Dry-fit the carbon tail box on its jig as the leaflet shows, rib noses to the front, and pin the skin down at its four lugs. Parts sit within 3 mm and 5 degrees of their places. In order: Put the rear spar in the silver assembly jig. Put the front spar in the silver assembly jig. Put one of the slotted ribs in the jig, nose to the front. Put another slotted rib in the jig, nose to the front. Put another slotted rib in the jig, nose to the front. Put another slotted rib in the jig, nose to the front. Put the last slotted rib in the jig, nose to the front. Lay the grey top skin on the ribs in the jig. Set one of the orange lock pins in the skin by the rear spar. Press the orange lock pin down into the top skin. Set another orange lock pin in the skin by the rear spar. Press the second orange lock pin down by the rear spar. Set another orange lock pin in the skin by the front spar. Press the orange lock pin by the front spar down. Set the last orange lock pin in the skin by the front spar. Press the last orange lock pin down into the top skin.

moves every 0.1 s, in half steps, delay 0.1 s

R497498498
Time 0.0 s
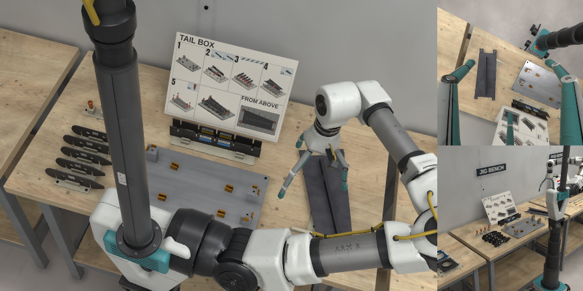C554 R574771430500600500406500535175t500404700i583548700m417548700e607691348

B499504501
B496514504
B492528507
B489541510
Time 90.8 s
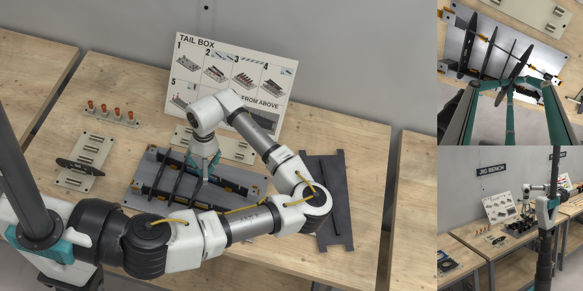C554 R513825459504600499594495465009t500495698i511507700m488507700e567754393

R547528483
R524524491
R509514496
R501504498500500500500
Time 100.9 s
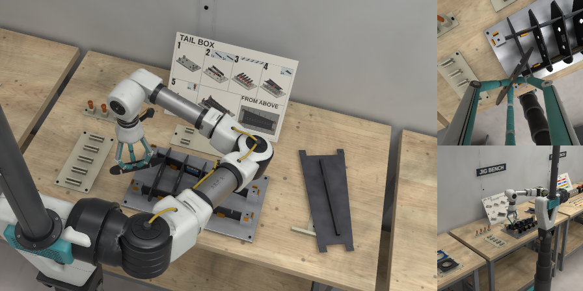C554 R461824469501600498537498407009t500496699i512508699m488508699e540762433

R640496465497448498500
R640498465498448496500
R640498465498450496500
R640498465499450497500
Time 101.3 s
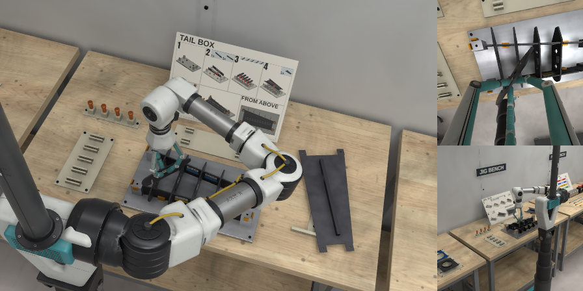C554 R484824463503600497562496421009t500496699i512508699m488508699e555758417

R639498467498450499500
R640498465497450498500
R640498465498448496500
R640498465498448496500
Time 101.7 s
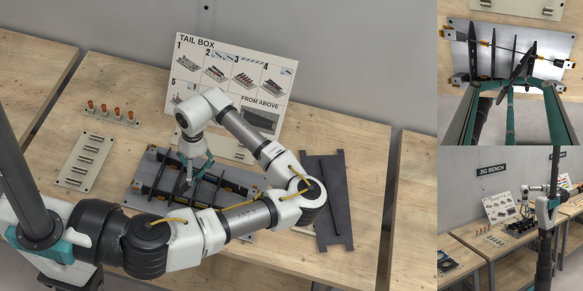C554 R509824458504600497583495444009t500496699i512508699m488508699e565755397

R637498466499446497500
R625502468499450497500
R608508472499458497500
R578520480499470497500
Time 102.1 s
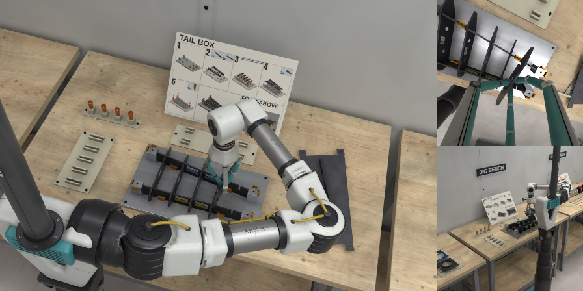C554 R529825453506600498594494467009t500496699i512508699m488508699e571751380

R552528486
R526524492
R509512496501498498500
hold
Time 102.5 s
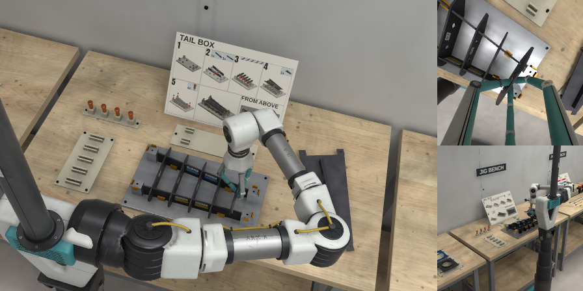C554 R534829452507600498596493472009t500496699i512508699m488508699e571751375

hold
hold
R498498496501498503500
R496500495500496507500
R496504495
